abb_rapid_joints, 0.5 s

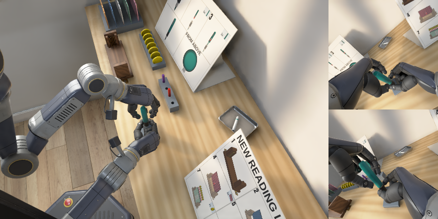R joints -32 17 -28 57 31 2 55, 403 272 849, -7 94 -34, 100 7 0, 1, tips 17 36 124, 16 58 125, 6 45 62, -10 43 56, -22 42 51. L joints 88 -16 -63 119 -2 -76 -20, 405 269 904, 0 -1 -100, -98 -18 0, 29, tips 14 -25 124, 24 -68 125, 6 -69 125, -10 -41 66, -22 -39 59. Torso joints 650. Base. Camera 484 -205 1666, -1 54 -84, 100 -7 -6
T_ROB_R: MoveAbsJ [-32.1,16.7,-27.6,57.5,31.3,1.9,54.6], vmax, fine, tool0;
T_ROB_R: g_MoveTo 0.9;
T_ROB_R: Set_thumb [16.6,35.5,123.9];
T_ROB_R: Set_index [16.4,57.8,125.1];
T_ROB_R: Set_middle [6.4,45.0,62.0];
T_ROB_R: Set_ring [-9.7,43.0,56.1];
T_ROB_R: Set_little [-21.6,41.6,51.2];
T_ROB_L: MoveAbsJ [87.7,-16.4,-63.1,119.5,-2.3,-76.5,-19.8], vmax, fine, tool0;
T_ROB_L: g_MoveTo 28.8;
T_ROB_L: Set_thumb [14.3,-24.8,123.9];
T_ROB_L: Set_index [24.0,-68.2,125.0];
T_ROB_L: Set_middle [6.2,-69.1,125.2];
T_ROB_L: Set_ring [-10.0,-40.6,65.6];
T_ROB_L: Set_little [-21.6,-39.4,59.3];
Set_torso [650.2];
Set_base [0.0,0.0,0.0];

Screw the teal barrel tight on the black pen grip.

T_ROB_R: MoveAbsJ [-31.0,16.4,-28.5,57.8,31.2,1.8,54.8], vmax, fine, tool0;
T_ROB_R: g_MoveTo 0.0;
T_ROB_R: Set_thumb [19.3,65.1,110.0];
T_ROB_R: Set_index [21.6,27.7,109.1];
T_ROB_R: Set_middle [6.3,45.1,62.0];
T_ROB_R: Set_ring [-10.2,42.8,55.4];
T_ROB_R: Set_little [-21.7,42.1,50.7];
T_ROB_L: MoveAbsJ [98.0,-37.3,-80.6,111.8,-57.5,-70.4,33.3], vmax, fine, tool0;
T_ROB_L: g_MoveTo 18.5;
T_ROB_L: Set_thumb [15.3,-33.8,123.9];
T_ROB_L: Set_index [24.0,-59.9,125.0];
T_ROB_L: Set_middle [6.2,-64.1,125.2];
T_ROB_L: Set_ring [-10.0,-39.8,65.8];
T_ROB_L: Set_little [-21.3,-39.4,58.6];
Set_torso [651.0];
Set_base [-0.2,0.0,0.0];
